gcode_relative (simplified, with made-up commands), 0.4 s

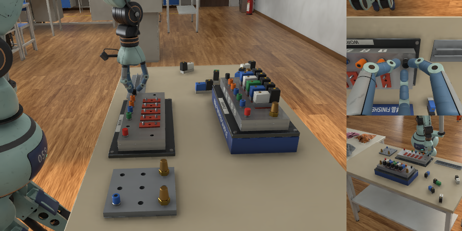R 325 230 897, 0 0 -100, 55 83 0, 18, tips 0 -17 146, 14 9 146, -15 8 146. Base. Camera 381 -812 1294, 7 89 -44, 100 -9 -2

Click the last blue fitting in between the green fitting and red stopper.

G91 G1 X-2.9 Y-71.9 Z17.3 A0.0 B0.0 C0.0 S26.2
